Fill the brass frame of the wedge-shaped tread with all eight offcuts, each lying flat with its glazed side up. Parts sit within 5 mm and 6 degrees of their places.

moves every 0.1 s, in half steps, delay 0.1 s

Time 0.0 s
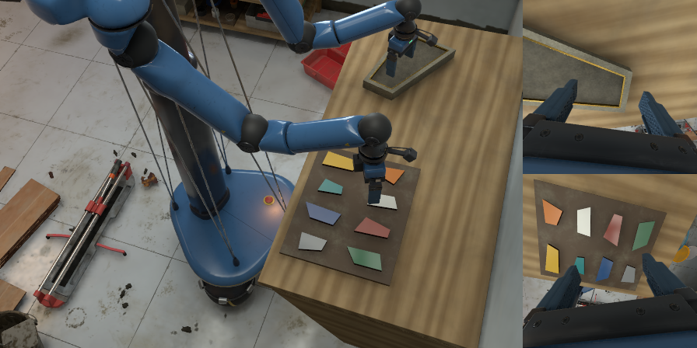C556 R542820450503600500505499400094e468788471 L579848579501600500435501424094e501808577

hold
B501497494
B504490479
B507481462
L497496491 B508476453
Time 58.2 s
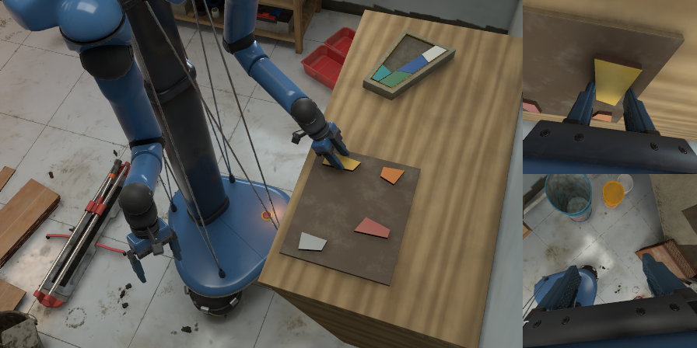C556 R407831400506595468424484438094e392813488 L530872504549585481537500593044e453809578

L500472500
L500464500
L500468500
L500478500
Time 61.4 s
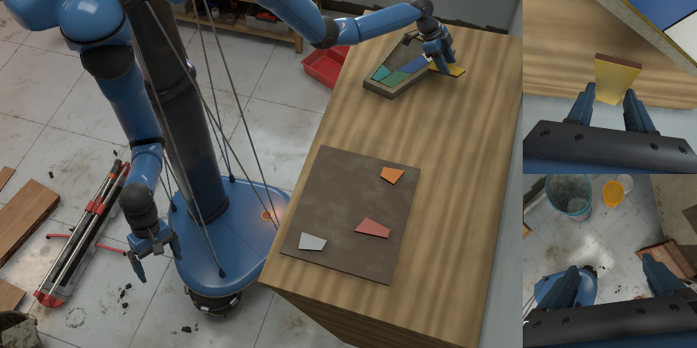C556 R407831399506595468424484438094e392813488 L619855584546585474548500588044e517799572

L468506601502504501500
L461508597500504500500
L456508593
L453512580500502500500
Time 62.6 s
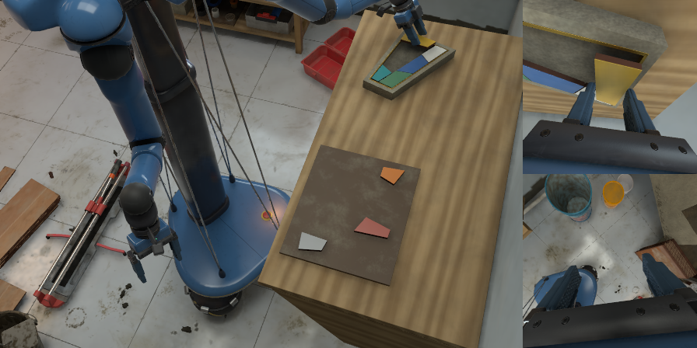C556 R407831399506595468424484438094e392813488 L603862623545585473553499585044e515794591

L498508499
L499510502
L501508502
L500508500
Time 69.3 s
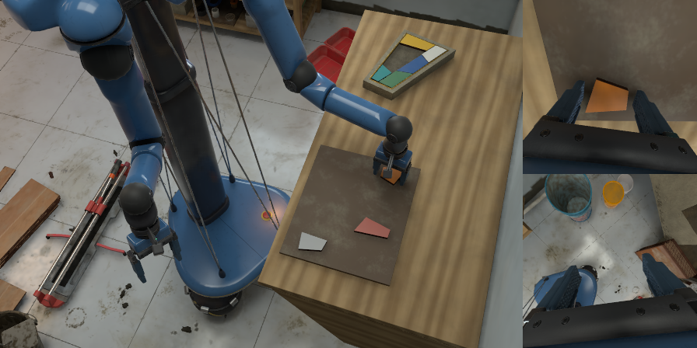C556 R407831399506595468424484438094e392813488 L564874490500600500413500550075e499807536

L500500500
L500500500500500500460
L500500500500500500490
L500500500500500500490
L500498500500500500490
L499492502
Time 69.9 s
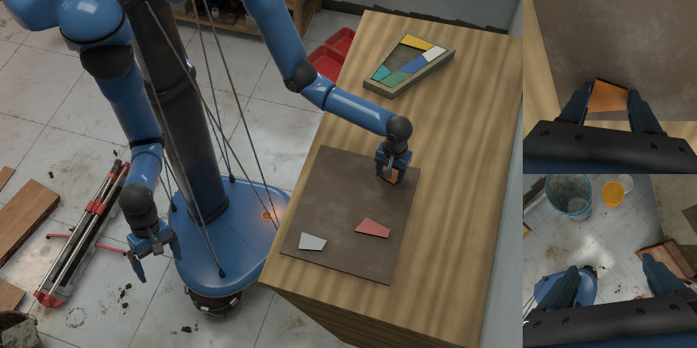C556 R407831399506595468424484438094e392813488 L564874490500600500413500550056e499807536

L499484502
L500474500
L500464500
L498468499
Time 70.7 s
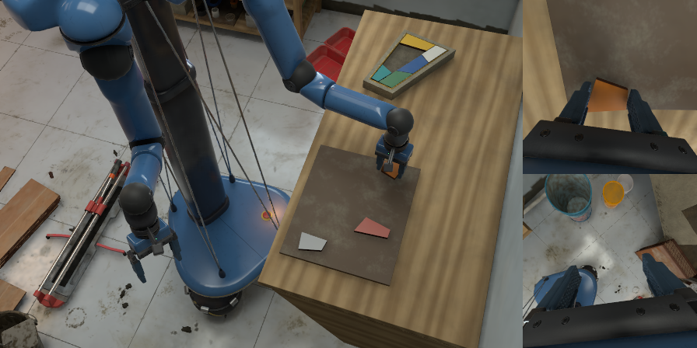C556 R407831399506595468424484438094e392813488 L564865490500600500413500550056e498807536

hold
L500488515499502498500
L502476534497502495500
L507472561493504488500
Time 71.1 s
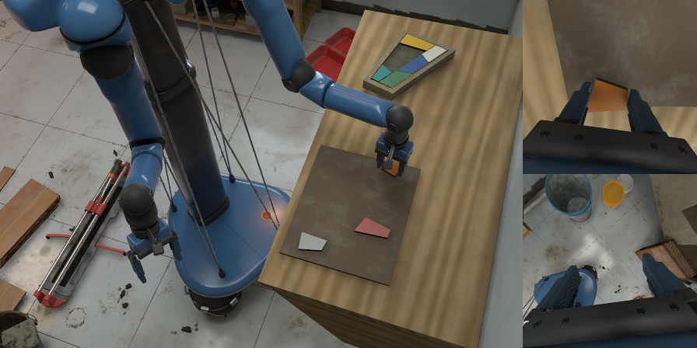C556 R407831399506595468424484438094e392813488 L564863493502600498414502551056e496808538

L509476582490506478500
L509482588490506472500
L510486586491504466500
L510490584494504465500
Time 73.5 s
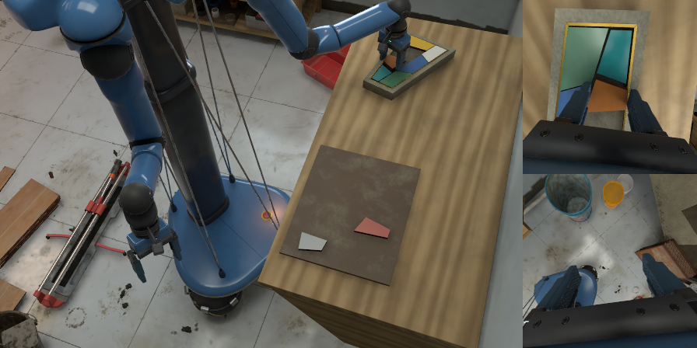C556 R407831399506595468424484438094e392813488 L576864599500600499429501570056e502807568

L500500500
L500502500
L500504500502500501500
L500508500
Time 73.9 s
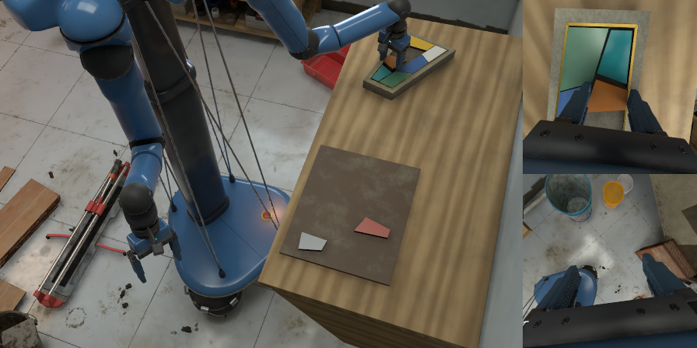C556 R407831400506595468424484438094e392813488 L576865599500600500429500570056e502807568

L500510500
L502508501
L502508501
L500506500
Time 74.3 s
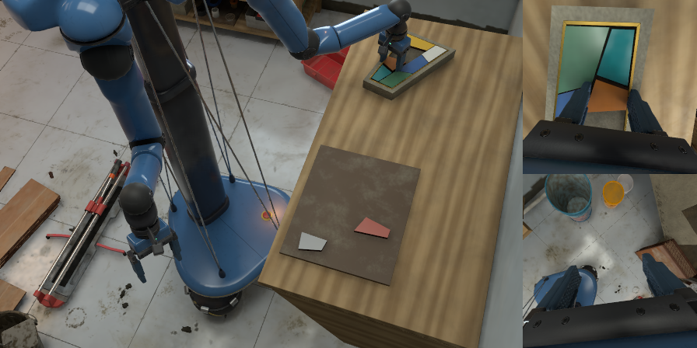C556 R407831399506595468424484438094e392813488 L576867599500600500429500570056e502807568

hold
L500500500
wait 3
L496500499
L495498496500500500514
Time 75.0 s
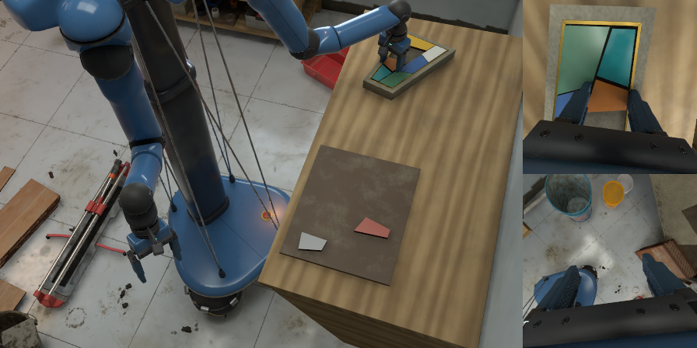C556 R407831400506595468424484438094e392813488 L576867599500600500429500570056e502807568

L497498497500500500507
hold
L500500500
L499498498
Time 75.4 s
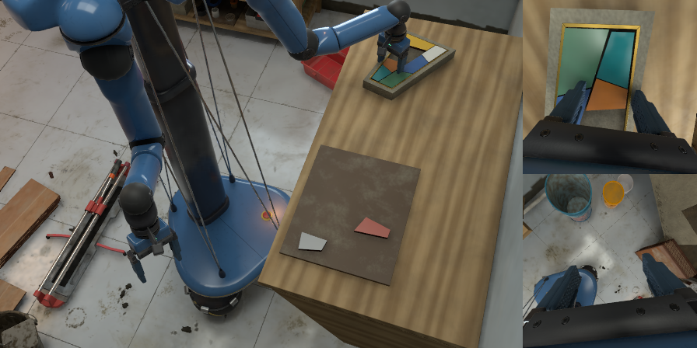C556 R407831399506595468424484438094e392813488 L576867598500600500429500570070e502807568

L495484488501502498500
L489470474503506497500
L476468447508510494500
L465470421511514491500
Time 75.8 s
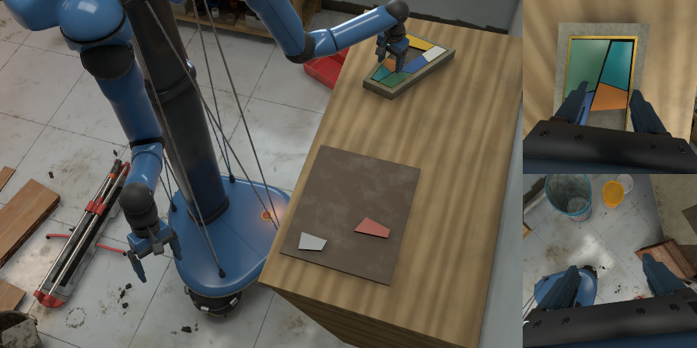C556 R407831400506595468424483438094e392813488 L573862592503600503432500573063e496810564

L460474409515516486500
L461480407518516482500
L461484407518516480500
L460486409516518480500
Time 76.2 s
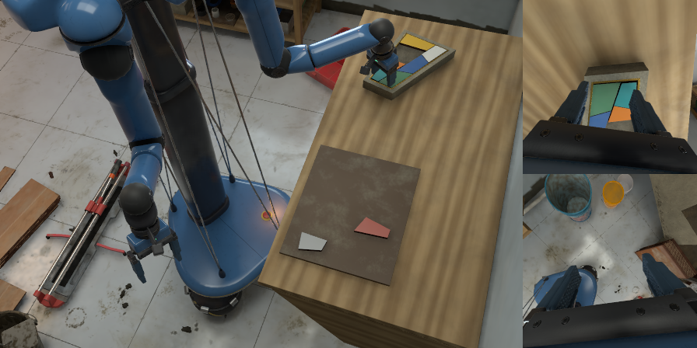C556 R407831399506595468424484438094e392813488 L565857572517597515441498581063e476813556

L458488408514518481500
L457490406512518481500
L458494404509518484500
L458496404508518488500
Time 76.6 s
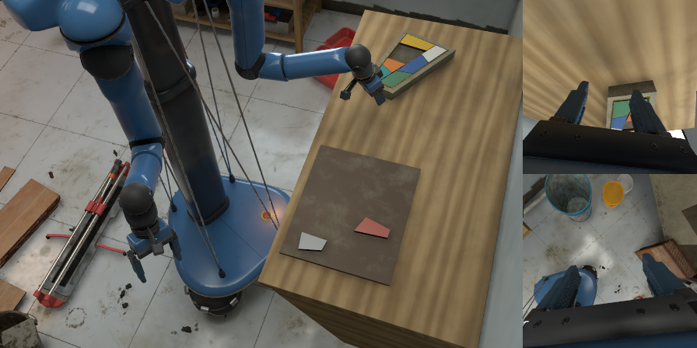C556 R407831400506595468424483438094e392813488 L555855551533592521452496588063e460813558

L458498404505518491500
L458502402499518496500
L458502402498520499500
L458502404498520499500
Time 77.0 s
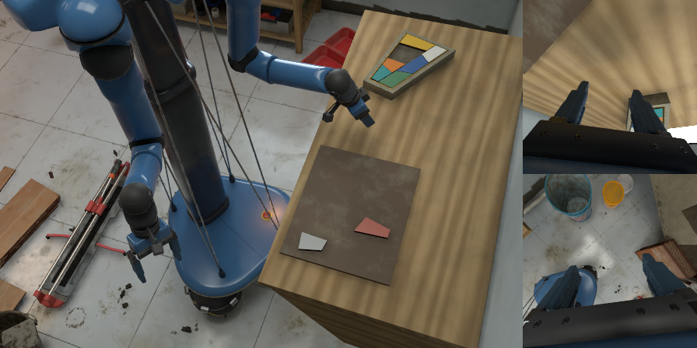C556 R407831400506595468424484438094e392813488 L546854530540590518465496594063e458812565

L456502401498518501500
L453500398498518501500
L455500399498520501500
L454502401498520501500
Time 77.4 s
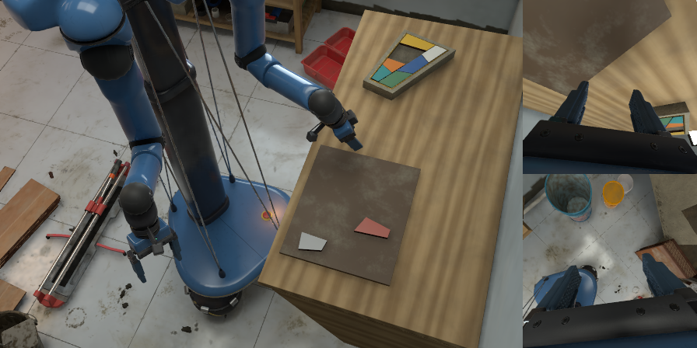C556 R407831400506595468424484438094e392813488 L537854511542590513477497597063e462813565

L457506400498518501500
L457510400497518503500
L459510398499520504500
L458508396499520504500
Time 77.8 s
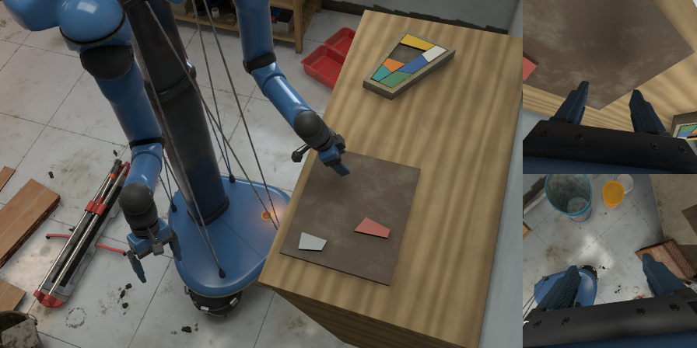C556 R407831400506595468424484438094e392813488 L526856486543590505493498600063e470814556

L457506398498520501500
L457506400498520499500
L457508400497518497500
L457508400498518493500
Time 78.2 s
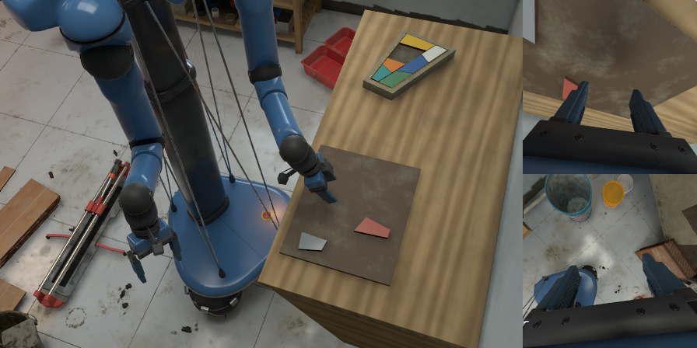C556 R407831399506595468424484438094e392813488 L518857467544590499505499600063e473813546

L458510402498518491500
L458514402496518493500
L462518411496518493500
L466520425497516495500
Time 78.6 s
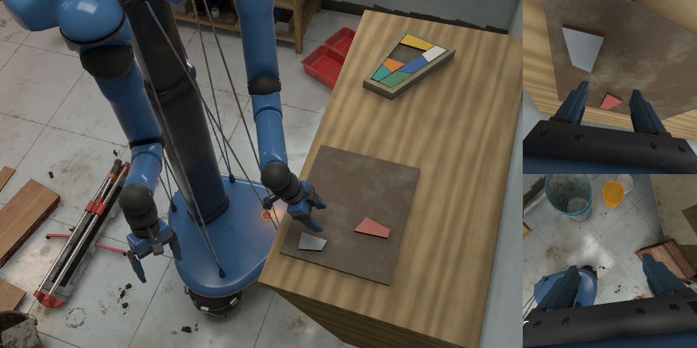C556 R407831399506595468424484438094e392813488 L508861443550586490520499598063e473810529

L477520449497510497500
L490520472499506498500
L497514489
L499504498
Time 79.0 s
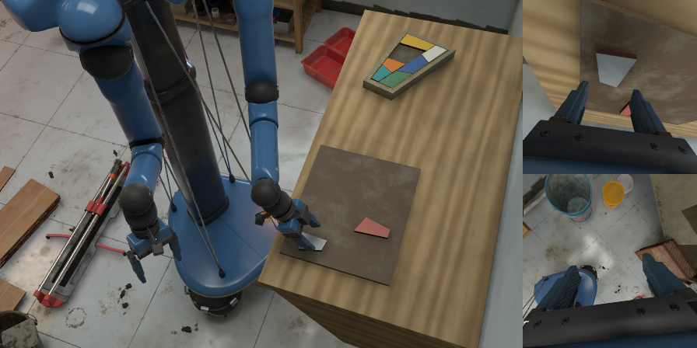C556 R407831399506595468424484438094e392813488 L505865435551585487525499597063e472808523

hold
hold
L502510501498500499500
L504522501
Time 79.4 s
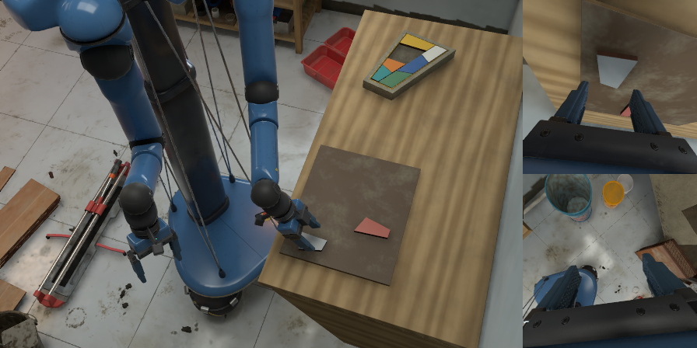C556 R407831399506595468424484438094e392813488 L505866435551585486525500597063e472808523

L504528501
L502526499
L502520501
L501512502
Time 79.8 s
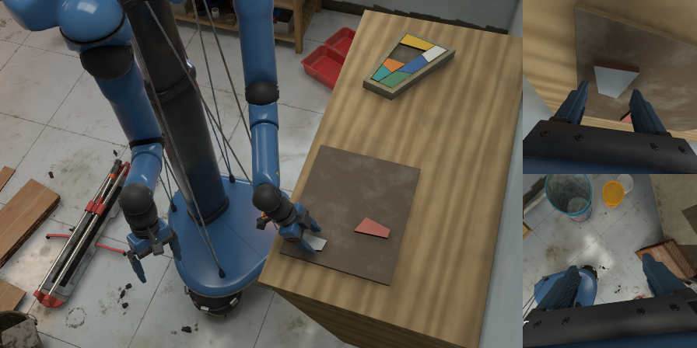C556 R407831399506595468424484438094e392813488 L505871435551585486525500597063e472807522

hold
hold
L500498500499500502460
L500500500499500502460
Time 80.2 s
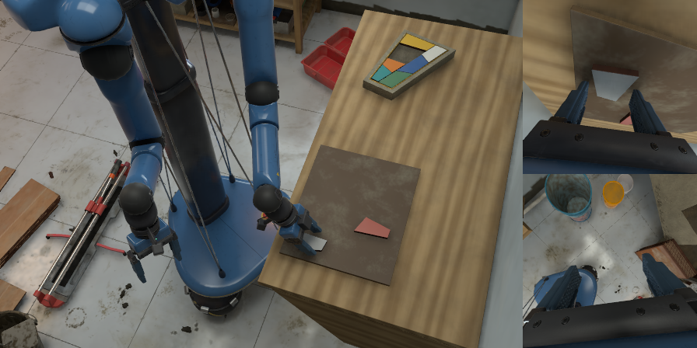C556 R407831399506595468424484438094e392813488 L505872435551585486525501597063e472807522

L500500500500500500460
hold
L498498499500500500460
L500500500500500500490
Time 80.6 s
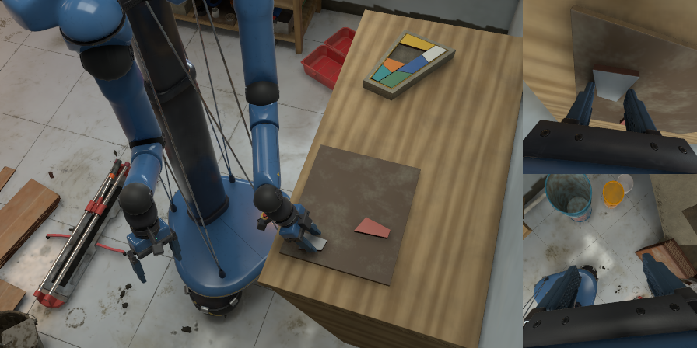C556 R407831399506595468424484438094e392813488 L505872435551585486525501597045e472807522

L500498500500500500490
L500492500500500500490
L500484500
L499474502
L499466502
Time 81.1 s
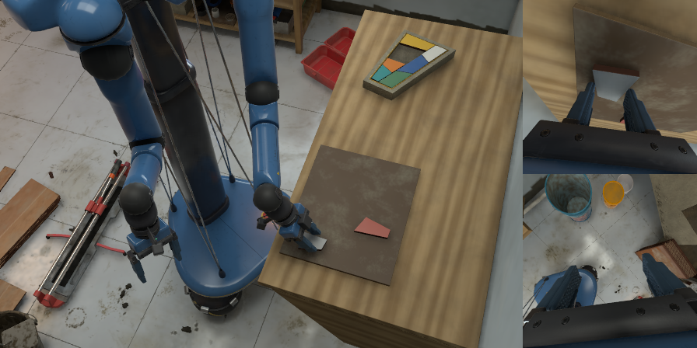C556 R407831399506595468424484438094e392813488 L505870435551585486525501597045e472808523

L499468502
L501478502
hold
L500498500
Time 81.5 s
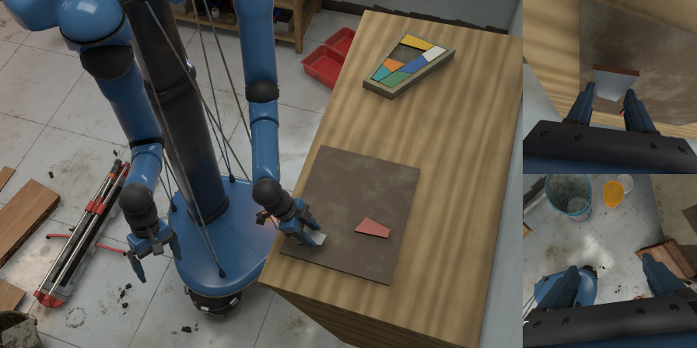C556 R407831400506595468424484438094e392813488 L505864436551585486525501597045e472808524

hold
hold
L513490512
L529480527500502500500
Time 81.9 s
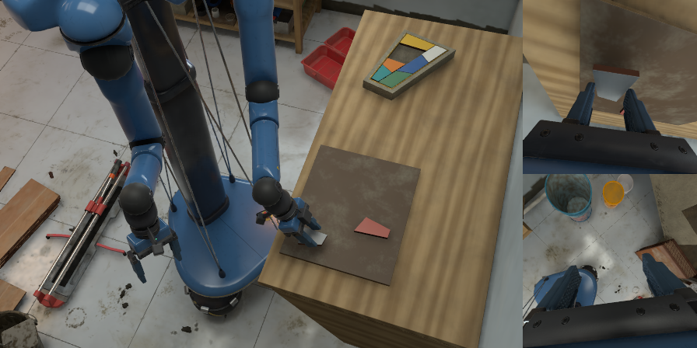C556 R407831399506595468424484438094e392813488 L506863437551585486525501597045e472808524

L548480548500504500500
L564482565500504500500
L573484578501506498500
L574486582501506498500
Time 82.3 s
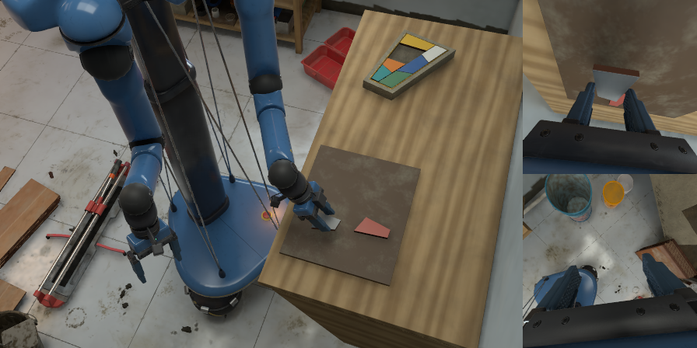C556 R407831399506595468424484438094e392813488 L519859450550585484529501596045e474812538

L574490580501506498500
L572492580501506498500
L570490579501506498500
L567488583500506500500
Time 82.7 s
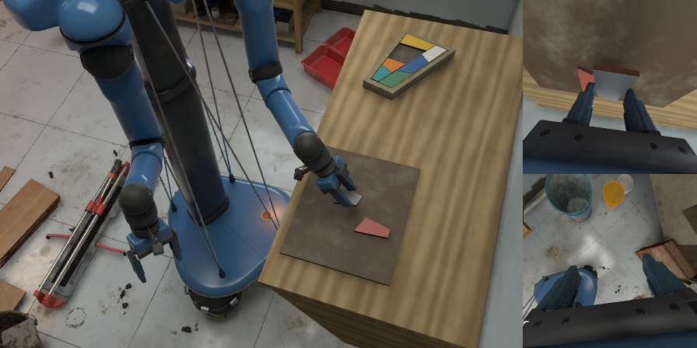C556 R407831400506595468424484438094e392813488 L534857466549585482533501594045e474813548

L565490584500506500500
L562496585501506498500
L557498588501506498500
L555496589501506498500
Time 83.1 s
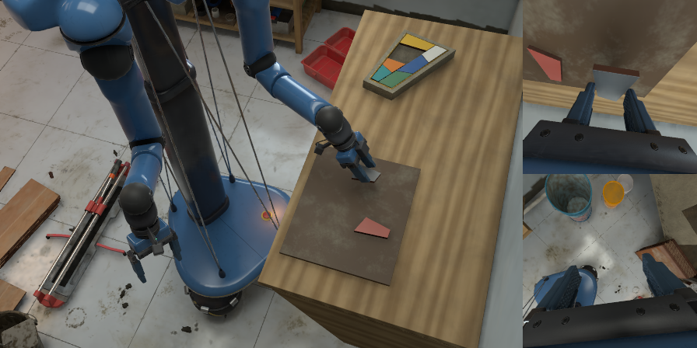C556 R407831400506595468424484438094e392813487 L548856484548585479538501592045e469814557

L554496591501506498500
L556498594502504501500
L555496596502504501500
L553494597501506498500
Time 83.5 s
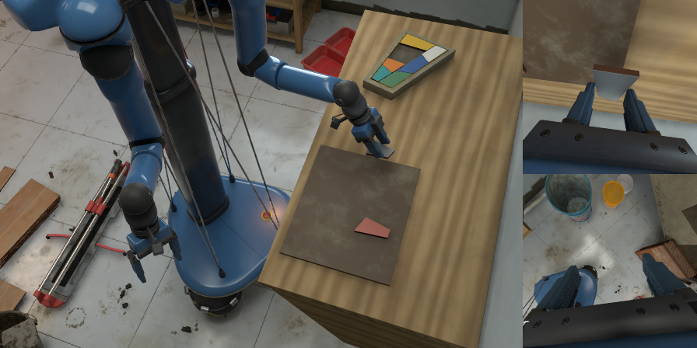C556 R407831399506595468424484438094e392813488 L562855507547585477543501590045e464813559

L548498598501506498500
L546500599502506501500
L543500600502506501500
L541498602502506501500
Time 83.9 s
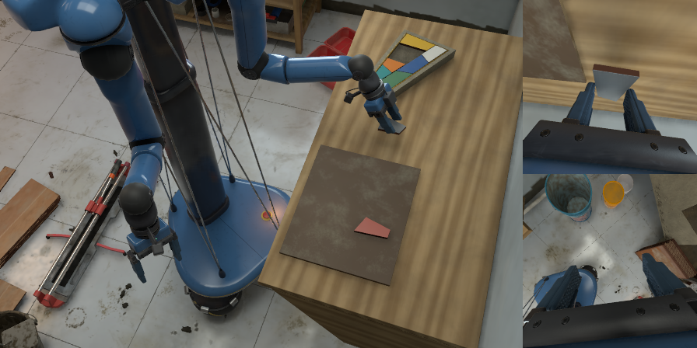C556 R407831399506595468424484438094e392813488 L572855530546585474548501588045e466814556

L537500601502506501500
L536502603502506499500
L531502607502506499500
L526500610502506501500
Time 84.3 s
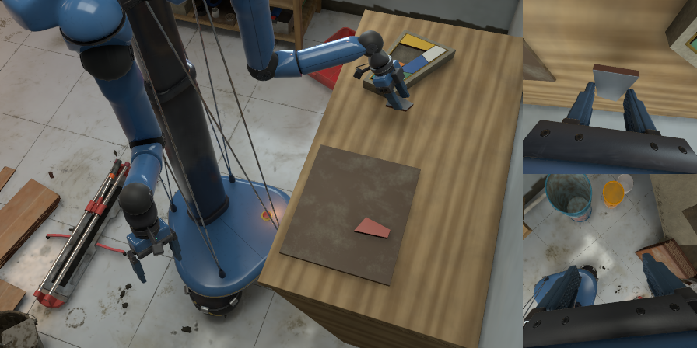C556 R407831399506595468424484438094e392813488 L580855553545585472552500585045e474814556

L524502607500506500500
L524506607500506500500
L523508607502506501500
L517508605502506501500
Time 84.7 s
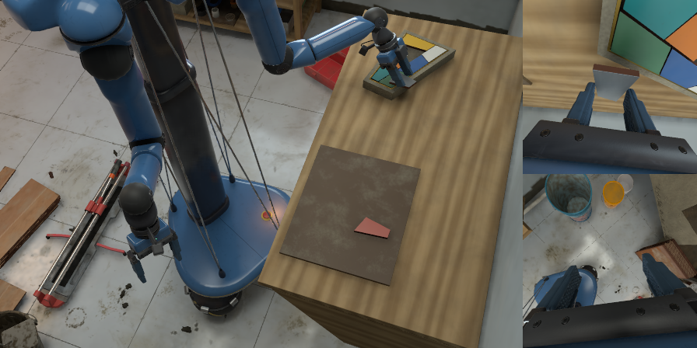C556 R407831399506595468424484438094e392813488 L584856574544585470556500583045e483813560

L512510606502506501500
L509510605502506501500
L508512594500504500500
L506516579500504500500
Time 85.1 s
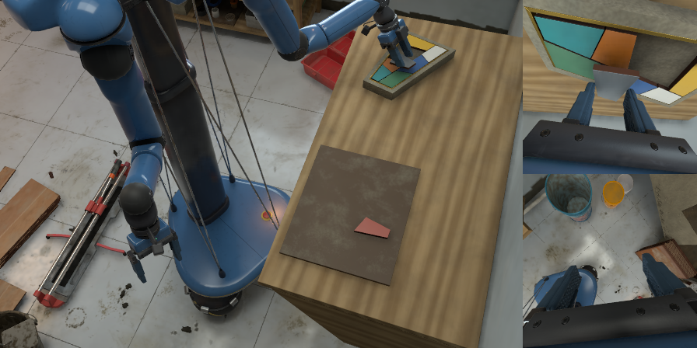C556 R407831400506595468424484438094e392813488 L587859599542585468561500580045e496808573

L502518555
L501516532
L500510515502500501500
hold
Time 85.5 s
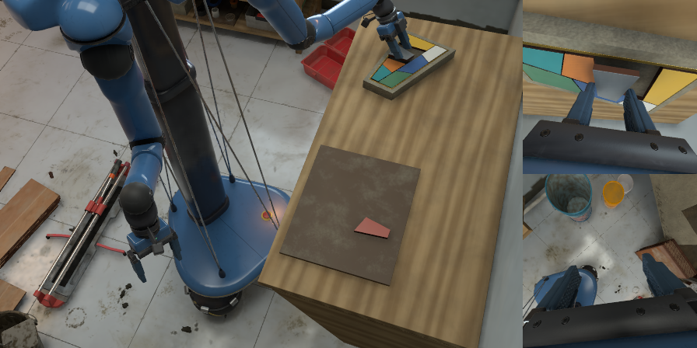C556 R407831400506595468424484438094e392813488 L588862608542585467562500579045e500806578

hold
hold
L499504498
L499508496
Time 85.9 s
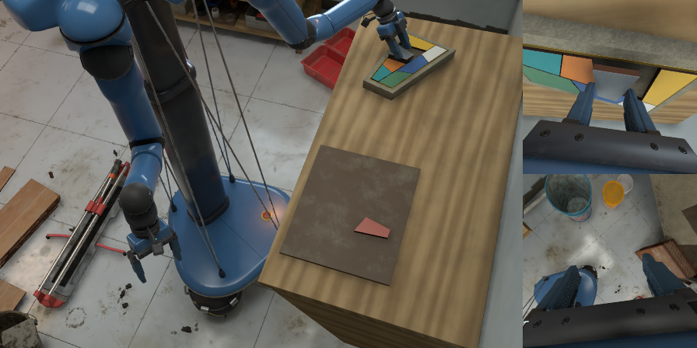C556 R407831399506595468424484438094e392813488 L588862607542585468562500579045e500806578

L501510496
L501510498
L500508500
L500506500
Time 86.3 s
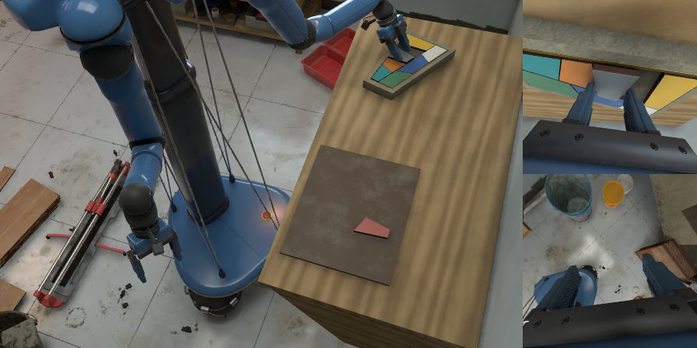C556 R407831399506595468424484438094e392813488 L588865607542585468562500579045e500806578

hold
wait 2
L496500499
L496500499500500500514
L498498499500500500507
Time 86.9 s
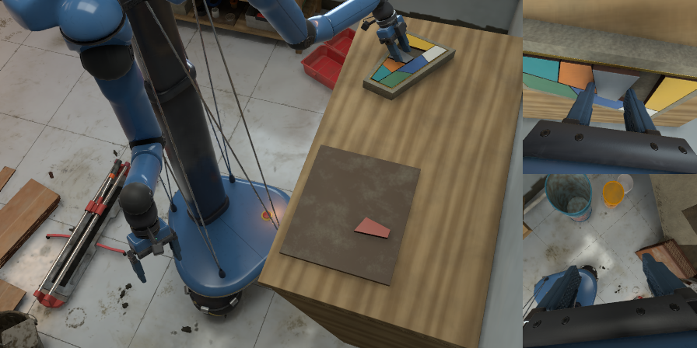C556 R407831400506595468424484438094e392813488 L587866607542585468562500579045e500806577

hold
hold
L500500500
hold
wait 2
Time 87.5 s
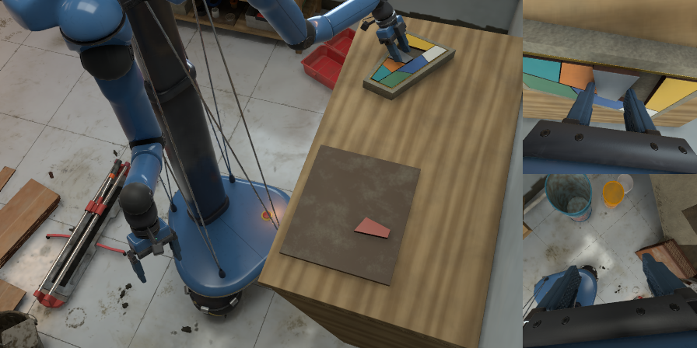C556 R407831400506595468424484438094e392813488 L587866607542585468562500579052e500806577

L499496498
L495484488501500502500
L491470472501500504500
L488466442498498508500
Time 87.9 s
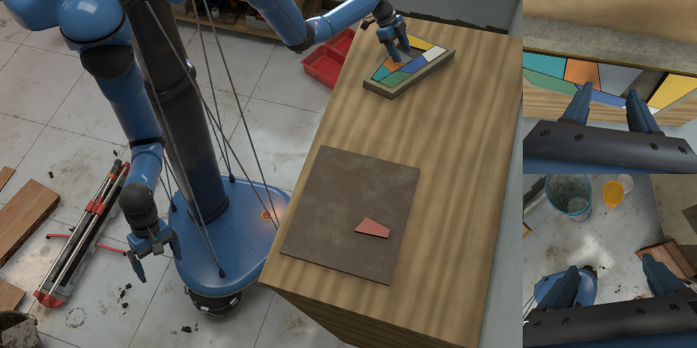C556 R407831400506595468424484438094e392813488 L587863605541586468562500579052e499807577

L481468415497498510511
L478474399497500510500
L477482395495500509500
L475488395491498508500
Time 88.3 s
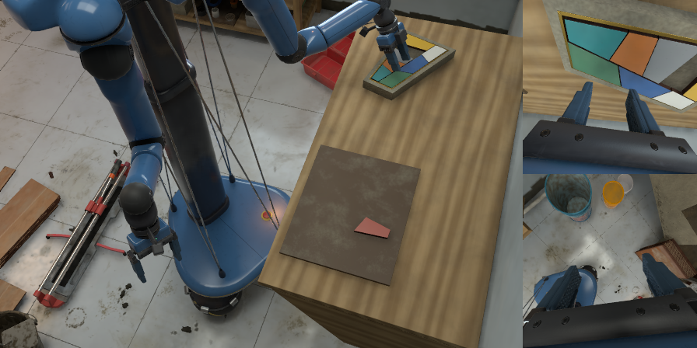C556 R407831399506595468424484438094e392813488 L582856583535588467560506580052e491811566

L473490394488498505500
L475494395487498502500
L477498393487500502500
L476496393486500504500
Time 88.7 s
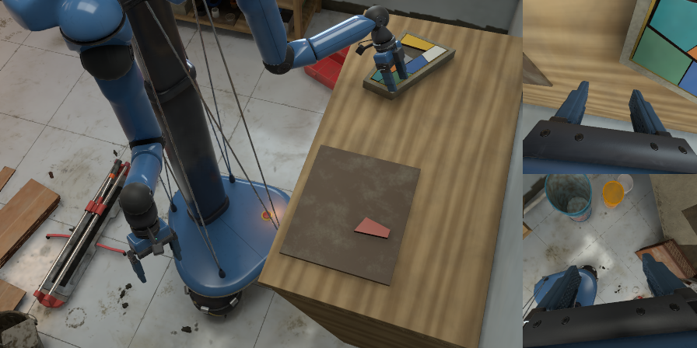C556 R407831400506595468424483438094e392813488 L576855560532586460559515580063e481813559

L472494391488500505500
L471496393489500507500
L473500394491500508500
L476502393491498508500
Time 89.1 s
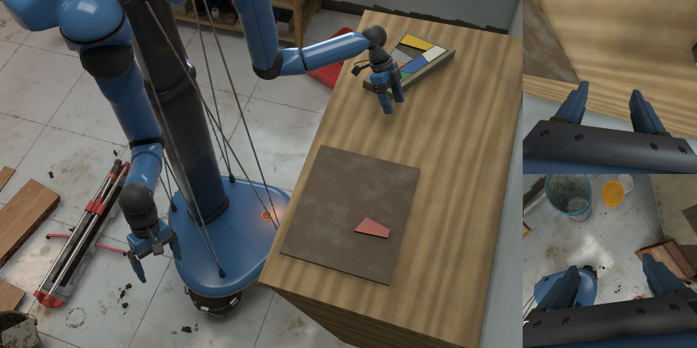C556 R407831399506595468424484438094e392813488 L571854539529584455557523579063e476814556

L476504393493498510500
L479504396493500510500
L480504398493500508500
L479504396497500510500
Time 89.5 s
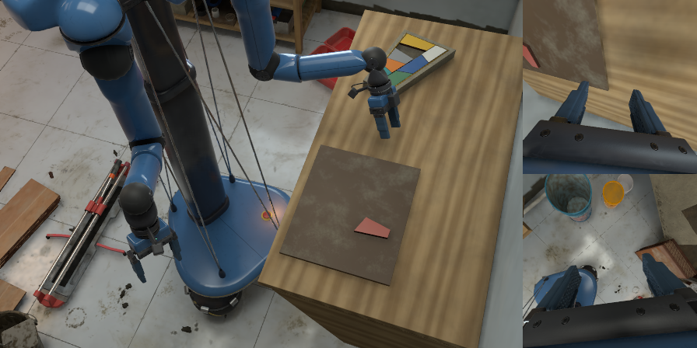C556 R407831400506595468424484438094e392813488 L566855515523584451555530578063e473814555

L477504393501500511500
L477506395506500514500
L478508398512498516500
L478510398521498514500
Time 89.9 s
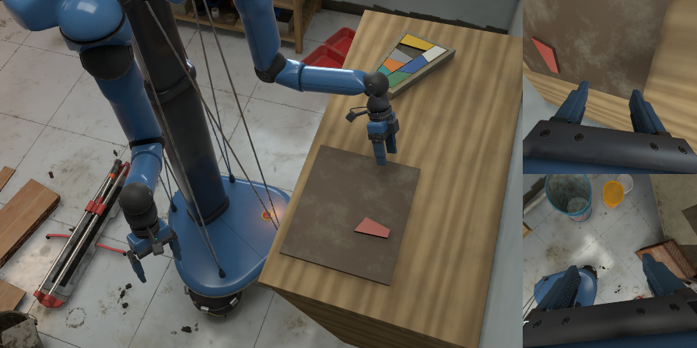C556 R407831400506595468424484438094e392813488 L560857489514588456550532580063e480813551

L476512399527498514500
L475512401531498515500
L477512403533498514500
L477512403534496512500
